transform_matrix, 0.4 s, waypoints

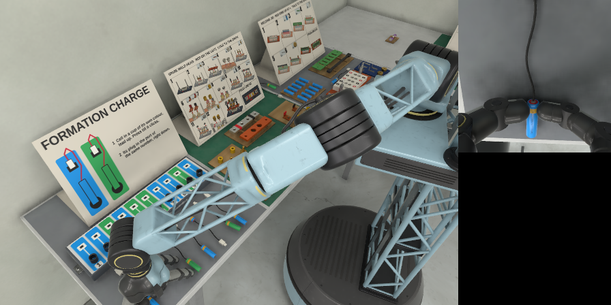R 570 687 6, 0 0 -100, -31 -95 0, 7, tips 0 -18 157, 30 116 164, 0 12 159, -30 116 164. Base. Camera 245 956 915, 27 -66 -70, -92 -38 1
matrix: 0.952 -0.306 -0.003 0.570 -0.306 -0.952 -0.004 0.687 -0.001 0.005 -1.000 0.006; gripper: 0.007; thumb: 0.000 -0.018 0.157; index: 0.030 0.116 0.164; middle: 0.000 0.012 0.159; ring: -0.030 0.116 0.164
base: 0.000 0.000 0.000

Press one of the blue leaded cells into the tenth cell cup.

matrix: 0.952 -0.306 -0.003 0.570 -0.306 -0.952 -0.003 0.687 -0.002 0.004 -1.000 0.007; gripper: 0.000; thumb: 0.000 -0.015 0.157; index: 0.030 0.106 0.171; middle: 0.000 0.008 0.158; ring: -0.030 0.105 0.171
